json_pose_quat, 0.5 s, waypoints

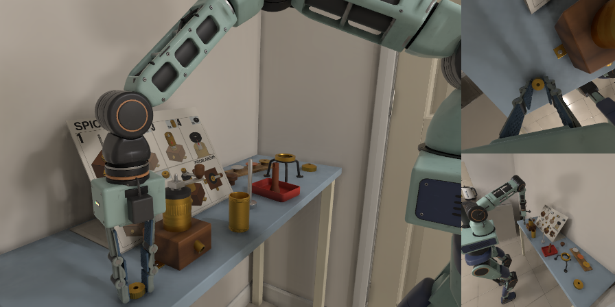R 461 337 25, 0 0 -100, -29 -96 0, 29. Base. Camera 72 635 357, 54 -81 -23, -83 -56 1
{"arm": {"position": [0.461, 0.337, 0.025], "rotation": [0.000, -0.989, 0.148, -0.002], "gripper": 0.029}, "base": [0.000, 0.000, 0.000]}

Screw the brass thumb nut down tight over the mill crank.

{"arm": {"position": [0.471, 0.297, 0.143], "rotation": [-0.001, -0.996, -0.084, -0.001], "gripper": 0.020}}
